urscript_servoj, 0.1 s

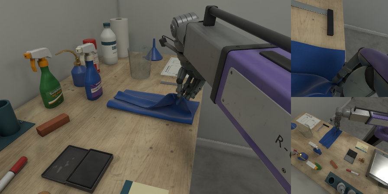R joints 62 95 151 -13 -90 64, 337 -581 77, 22 33 -92, -56 -73 -39, 0, tips 14 35 122, 21 51 120, 4 49 123, -13 48 119, -28 50 106. Torso joints 650. Camera 278 4 405, 27 -82 -50, -95 -31 -1
servoj([1.0842, 1.6603, 0.151, -0.2309, -1.5768, 1.1144])
rq_move(255)
set_thumb([0.014, 0.035, 0.122])
set_index([0.021, 0.051, 0.120])
set_middle([0.004, 0.049, 0.123])
set_ring([-0.013, 0.048, 0.119])
set_little([-0.028, 0.050, 0.106])
set_torso([0.650])

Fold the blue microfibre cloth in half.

servoj([1.0996, 1.6547, 0.157, -0.2144, -1.5768, 1.1266])
set_thumb([0.017, 0.052, 0.115])
set_index([0.020, 0.044, 0.117])
set_middle([0.005, 0.044, 0.121])
set_ring([-0.013, 0.049, 0.119])
